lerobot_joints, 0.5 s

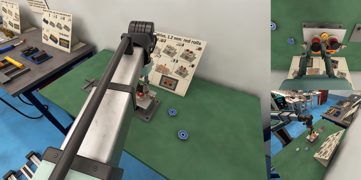R joints -16 99 105 105 0 -99 -168, 684 186 161, 0 0 -100, -7 100 0, 28. Torso joints 650. Base. Camera 343 -3 546, 58 37 -72, 52 -85 -2
{"j1.pos": -16.4, "j2.pos": 99.4, "j3.pos": 105.0, "j4.pos": 105.0, "j5.pos": 0.0, "j6.pos": -99.4, "j7.pos": -167.7, "grip.pos": 29, "t1.pos": 649.8, "forward.pos": 0.0, "left.pos": 0.0, "turn_left.pos": 0.0}

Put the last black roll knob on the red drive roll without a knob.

{"j1.pos": -16.4, "j2.pos": 98.2, "j3.pos": 104.2, "j4.pos": 104.2, "j5.pos": 0.0, "j6.pos": -98.3, "j7.pos": -167.6, "grip.pos": 23, "t1.pos": 649.8, "forward.pos": 0.0, "left.pos": 0.0, "turn_left.pos": 0.0}
